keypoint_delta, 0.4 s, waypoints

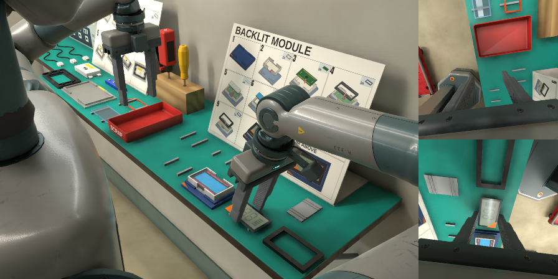R 70 526 622, -17 96 24, -80 0 -59, 49. L -181 403 908, 0 100 0, 78 0 63, 70. Camera 550, -1 50 86, 100 1 0

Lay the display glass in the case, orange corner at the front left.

R488464521485501494500498502 L500500500
